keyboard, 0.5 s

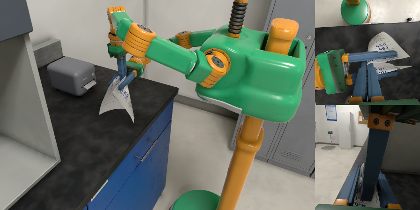R -126 447 760, -40 10 -91, -92 1 40, 32. L -106 447 807, 6 100 -1, -40 1 -92, 2. Camera 610, 2 57 82, 100 -4 0

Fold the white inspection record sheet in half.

R> x6 L> x2
